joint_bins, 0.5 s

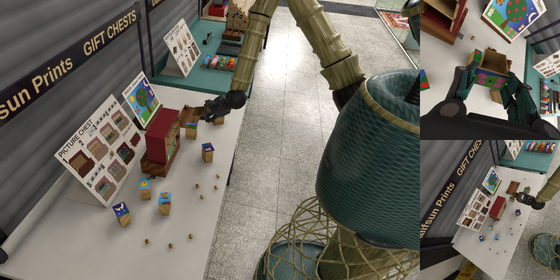R joints 144 33 -1 136 44 58 109, 595 -455 190, 47 -52 -71, -23 -85 47, 58. Torso joints 705. Base. Camera 622 647 987, -3 -75 -66, -100 0 5

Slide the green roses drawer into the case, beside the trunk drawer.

81 151 165 136 46 177 196 111 128 128 128 128
